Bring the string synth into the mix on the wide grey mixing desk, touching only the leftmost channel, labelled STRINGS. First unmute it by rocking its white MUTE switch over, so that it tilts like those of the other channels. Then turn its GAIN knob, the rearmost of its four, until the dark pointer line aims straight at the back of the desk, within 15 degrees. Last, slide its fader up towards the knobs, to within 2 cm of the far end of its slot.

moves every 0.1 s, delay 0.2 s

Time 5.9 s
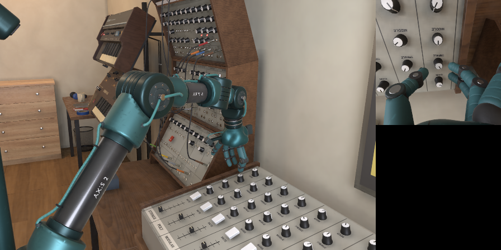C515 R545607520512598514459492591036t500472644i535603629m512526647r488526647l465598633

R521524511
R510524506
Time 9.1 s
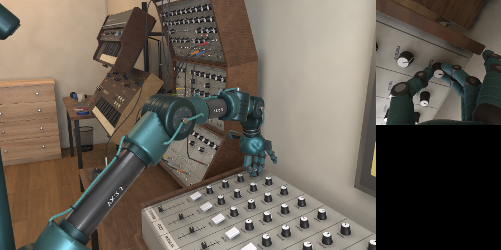C515 R561616529515597518566477571012t500482644i535580644m512512646r488511645l465584643

hold
R498492500t500514495m500490496r500494498l500498501
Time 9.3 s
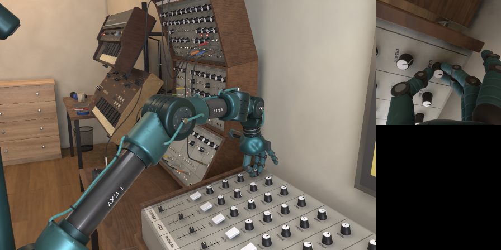C515 R561616529515597518570477568012t500482644i535578645m512512646r488511645l465583643

R496483499t500506498m500495498r500497499l500499500
R490473497500497499500t500499500m500500499r500499500l500501500
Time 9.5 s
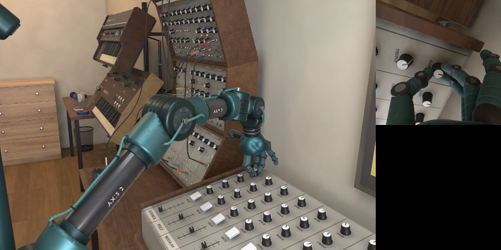C515 R561616529514597517570478568012t500482644i535577645m512512647r488511645l465582643

R483468494500495499500m500500499r500499499
R471483489499490499500t500495500i500508497m500507501r500505500l500506496
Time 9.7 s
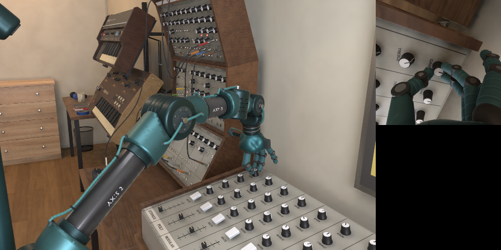C515 R560613528514597517570477568010t500483644i535577645m512511646r488511646l465582644

R460498484498485498500t500492501i500514493m500510501r500510501l500511492
R454507482497482497500i500514492m500509501r500510501l500513491
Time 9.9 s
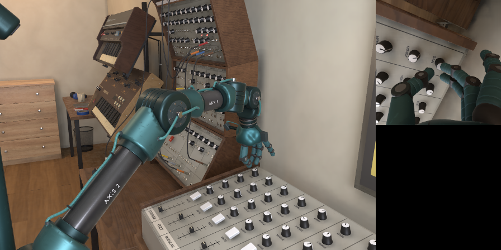C515 R557607527515597518567477571011t500482644i535578645m512512646r488511645l465584643

R454509481497481497500i500512492m500506500r500507501l500513491
R456509482497481498500i500511492l500509493
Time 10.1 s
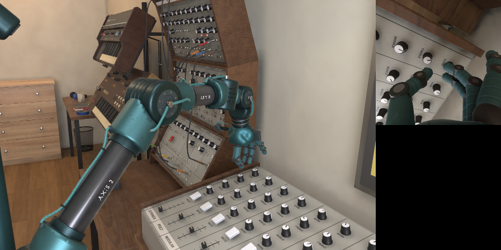C515 R548607523514597518558477578020t500479644i535587641m512518646r488517646l465590639

R457508480497481498500t500499500i500509493r500502500
R457508481497482498500i500506495l500503497
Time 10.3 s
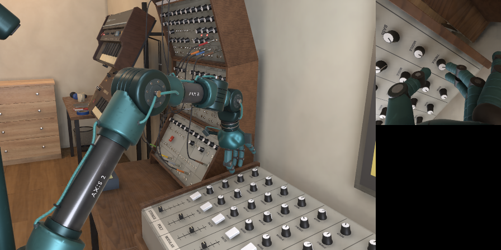C515 R539609519514597518547477585027t500476644i535594636m512521646r488521646l465598633

R457508482497482498500
R457509483497482498500i500502498
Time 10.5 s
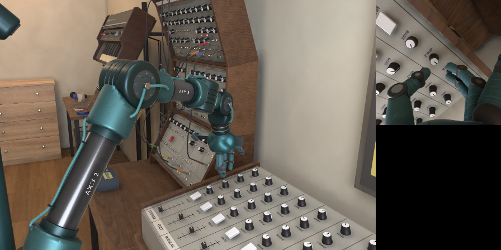C515 R531611515514597519535478591028t500476645i535600632m512522646r488522646l465601631

R457510483497482497500
R455509483497482497500
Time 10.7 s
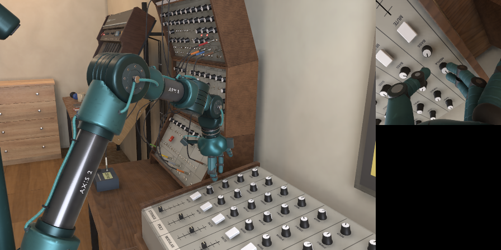C515 R523613511513597518523479595028t500476644i535602630m512522646r488522646l465602630

R454509483497481498500
R455509483497481498500
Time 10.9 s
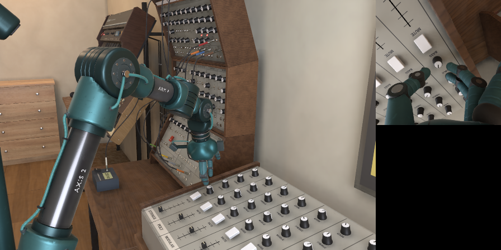C515 R512615507513597518508480598028t500476644i535602629m512522646r488522646l465602629

R455509483497482498500
R454509482497482498500
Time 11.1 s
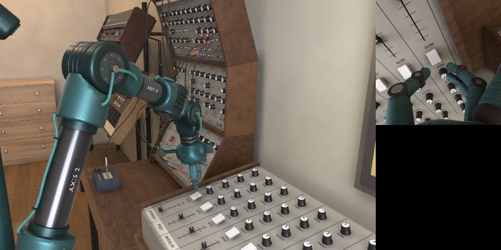C515 R505616504513598518498482598028t500476644i535602629m512522646r488522646l465602629

R455509482497482498500
R456512483497482498500
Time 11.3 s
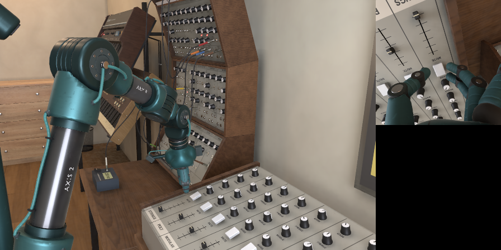C515 R497618500512598518485484598028t500476644i535602629m512522646r488522646l465602629

R459516484497483498500
R472524489498488498500
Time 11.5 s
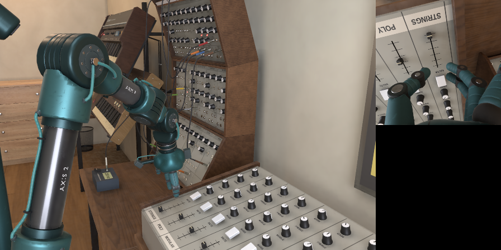C515 R488620496512598518473486595028t500476644i535603629m512522646r488522646l465602629

R485528494499493499500
R496526498499497500500
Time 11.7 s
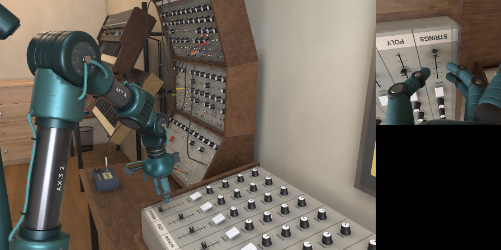C515 R479625493512598518461488591028t500476644i535603629m512522646r488522646l465602629

R500519499
R501511500
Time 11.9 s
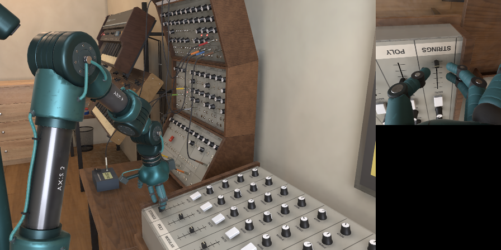C515 R478630492512598517458489590028t500476644i535603629m512522646r488522646l465602629

hold
hold
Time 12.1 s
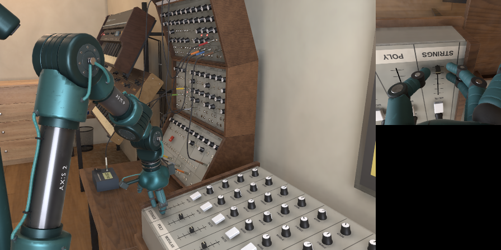C515 R478633492511598517458489590028t500476644i535603629m512522646r488522646l465602629

Rt500502500m500499500r500499500
Rt500505500m500496500r500496500
hold
Rt500505500m500496500r500496500
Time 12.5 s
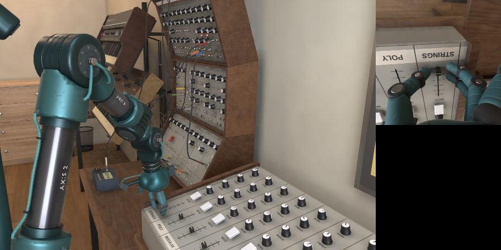C515 R478633492511598517458489590027t500476644i535603629m512522646r488522646l465602629

Rt500505500m500496500r500496500
Rt500505500m500496500r500496500
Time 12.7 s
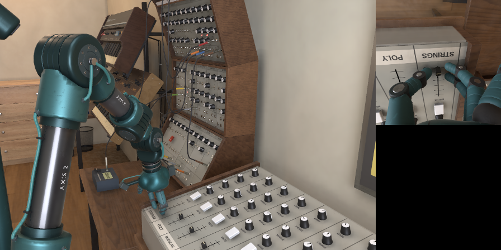C515 R478633492511598517458489590021t500480644i535603629m512518646r488518646l465602629

Rt500505500m500496500r500496500
Rt500505500m500496500r500496500
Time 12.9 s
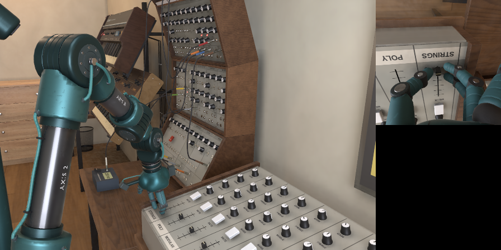C515 R478633492511598517458489590017t500482644i535603629m512517646r488517646l465602629

Rt500505500m500496500r500496500
Rt500501500m500500501r500501500
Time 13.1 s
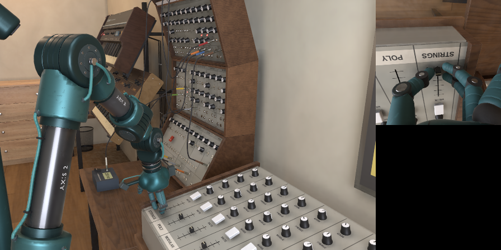C515 R478633492511598517458489590012t500484644i535603629m512514646r488514646l465602629

Rt500503498i500498501m500498499r500498499l500499501
Rt500506497i500494505m500496498r500496498l500495504
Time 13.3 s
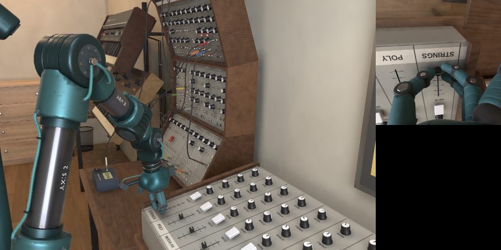C515 R478633492511598517458489590008t500486644i535603629m512512646r488512646l465602629

Rt500510496i500494505m500493497r500493498l500494505
Ri500494505r500494498l500494505
R501499501i500494505l500494505
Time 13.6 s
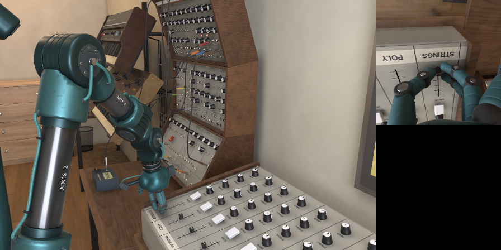C515 R478633492511598517458489590006t500487644i535600631m512511646r488511645l465601630

R507498504t500509496i500493505r500495498l500493505
R514497506i500493504l500493504
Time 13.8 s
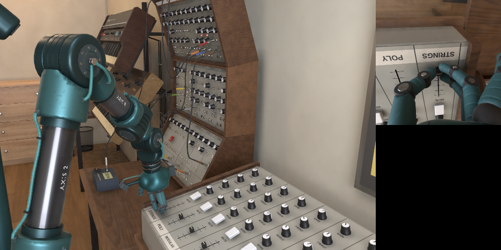C515 R478633492511598517458489590003t500488643i535596634m512509645r488510645l465597634

R521496509i500493504l500493504
R525496511i500493504l500493504
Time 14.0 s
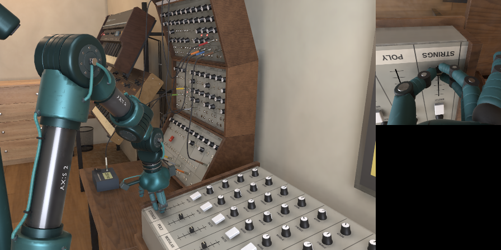C515 R479633492511598517458489590003t500488643i535593637m512508645r488510645l465593637

R527495511i500493504m500496499l500493504
R526495511i500493504l500493504
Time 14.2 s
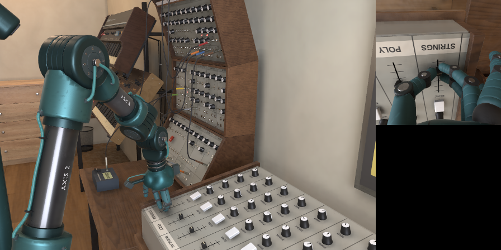C515 R483633494511598517458489590003t500488643i535588640m512508645r488510645l465588639

R523495510i500494503l500493503
R518495508
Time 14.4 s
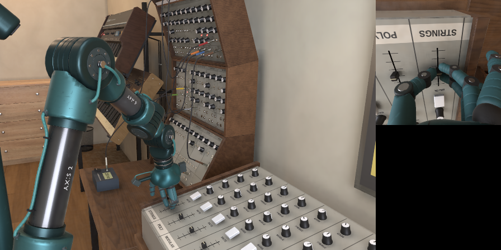C515 R489631497511598517458489590003t500488643i535583643m512508645r488509645l465583642

R510497504
hold
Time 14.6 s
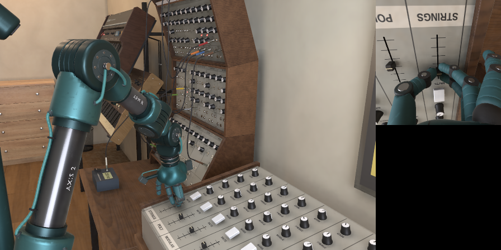C515 R493631498511598517458489590003t500488643i535580644m512508645r488509645l465580644

R500499501
hold
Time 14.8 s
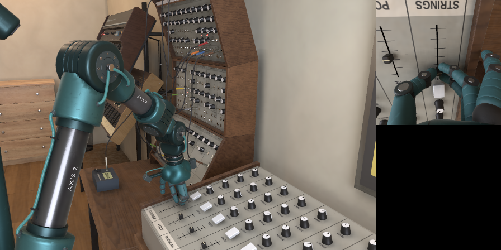C515 R495630499511598517458489590003t500488643i535578645m512508645r488509645l465578645

hold
R498491500t500504498m500498499r500497499
R497482499t500501500m500501500r500500501
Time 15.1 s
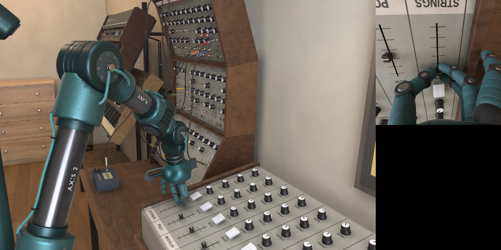C515 R495630499511598517458489590003t500488643i535578645m512508645r488509645l465577645

R494470498t500499500r500501500
R492464497499500501500t500497500i500504498m500504500r500503500l500505498
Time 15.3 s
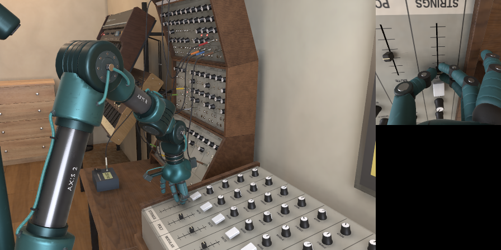C515 R495628499511598517458489590003t500488643i535578645m512508645r488509645l465577645

R486458495497500501500t500493501i500514492m500508501r500507501l500515492
R482456494495501502500t500489501i500516491m500511501r500511501l500515492
